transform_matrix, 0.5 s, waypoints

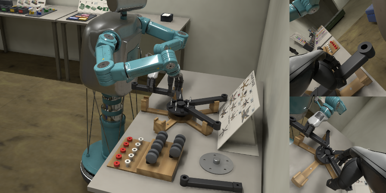R 473 -341 246, 0 0 -100, 26 97 0, 54, tips 16 12 124, 24 81 126, 6 81 125. L 308 -148 143, 0 0 -100, 2 100 0, 28, tips 15 -24 124, 24 -67 126, 6 -67 125. Base. Camera 751 -1742 941, -26 85 -46, 95 30 2
right matrix: -0.966 0.258 -0.003 0.473 0.258 0.966 0.004 -0.341 0.004 0.003 -1.000 0.246; gripper: 0.054; thumb: 0.016 0.012 0.124; index: 0.024 0.081 0.126; middle: 0.006 0.081 0.125
left matrix: -1.000 0.017 0.001 0.308 0.017 1.000 -0.005 -0.148 -0.001 -0.005 -1.000 0.143; gripper: 0.028; thumb: 0.015 -0.024 0.124; index: 0.024 -0.067 0.126; middle: 0.006 -0.067 0.125
base: 0.000 0.000 0.000

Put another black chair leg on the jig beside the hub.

right matrix: -0.966 0.259 -0.003 0.472 0.259 0.966 0.004 -0.341 0.004 0.003 -1.000 0.246; thumb: 0.016 0.012 0.125
left matrix: -1.000 0.018 0.019 0.311 0.017 1.000 -0.012 -0.149 -0.019 -0.012 -1.000 0.132; gripper: 0.013; thumb: 0.018 -0.053 0.114; index: 0.022 -0.051 0.120; middle: 0.005 -0.052 0.119
